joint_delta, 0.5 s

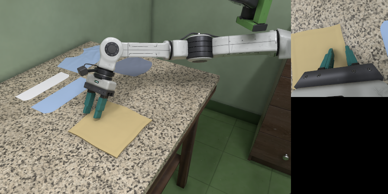R joints -58 75 -58 35 -100 72 -49, 408 741 778, -37 40 -84, 73 68 0, 38. Torso joints 208. Camera -249 731 1286, 79 -21 -57, -25 -97 2

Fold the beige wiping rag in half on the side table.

R500495498501499496499500
